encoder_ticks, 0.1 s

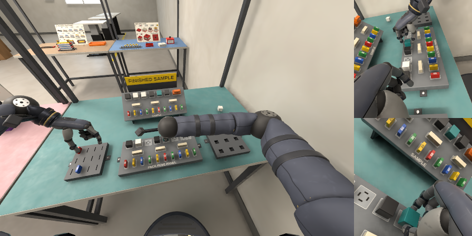R joints 77 13 -92 106 39 -85 86, 492 61 57, 2 -1 -100, 98 17 1, 12, tips 14 28 124, 15 66 125, 7 44 63, -10 43 56, -22 41 51. L joints 62 85 -64 100 130 -78 -43, 387 354 140, -37 -20 -91, -49 87 0, 42, tips 15 -8 124, 15 -86 125, 6 -44 74, -10 -40 66, -22 -39 59. Torso joints 687. Base. Head 0 45. Camera 131 0 551, 71 0 -71, 0 -100 0
2925,2200,996,3257,2487,1081,3021,12,14,28,124,15,66,125,7,44,63,-10,43,56,-22,41,51,2751,3015,1315,3190,3527,1155,1562,42,15,-8,124,15,-86,125,6,-44,74,-10,-40,66,-22,-39,59,687,0,0,2048,2049,2560

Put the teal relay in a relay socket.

2921,2199,993,3253,2483,1085,3021,0,18,57,113,20,37,113,7,44,64,-10,42,56,-21,41,51,2751,3014,1315,3189,3527,1155,1562,41,15,-8,124,15,-85,125,6,-43,75,-10,-40,66,-21,-39,59,687,0,0,2048,2049,2560
